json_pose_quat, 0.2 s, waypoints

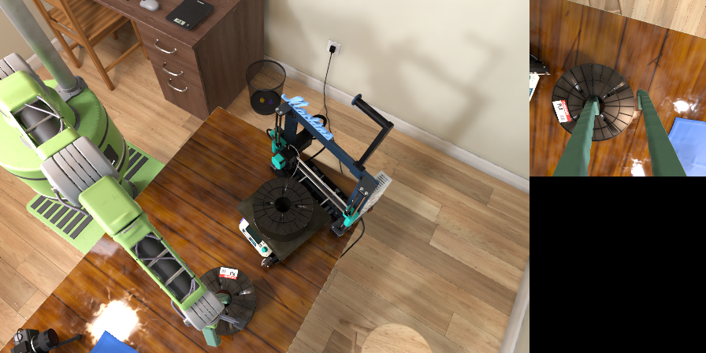R 775 -157 80, 0 0 -100, 37 -93 0, 99. Camera 945 -162 1233, -25 38 -89, 84 55 0
{"arm": {"position": [0.775, -0.157, 0.080], "rotation": [0.001, -0.982, -0.186, 0.000], "gripper": 0.099}}

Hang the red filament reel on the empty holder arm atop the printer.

{"arm": {"position": [0.774, -0.157, 0.080], "gripper": 0.070}}
